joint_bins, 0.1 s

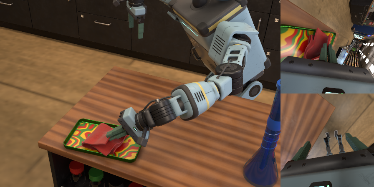R joints 152 7 -88 80 -61 100 -104, 459 20 205, 0 0 -100, 0 -100 0, 110. L joints -47 124 70 46 -34 49 31, 728 516 75, 71 -40 -58, 50 -30 82, 4. Torso joints 342. Camera 964 1404 891, -29 -76 -57, -94 35 1

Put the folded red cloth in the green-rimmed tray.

128 128 128 128 128 128 128 255 128 128 128 128 128 128 128 14 128
